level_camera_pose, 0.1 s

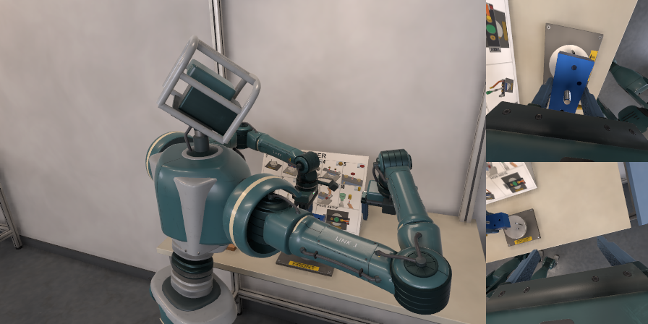R 355 540 835, 17 92 35, 90 -1 -43, 110. L 174 678 1072, 0 100 1, -46 0 -89, 49. Base. Camera 1644, -2 39 92, 100 6 0
R589635459517592535590499457110 L544669518500600501454500411049 B500500500

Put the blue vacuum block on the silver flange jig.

L546674516501600500460500408040
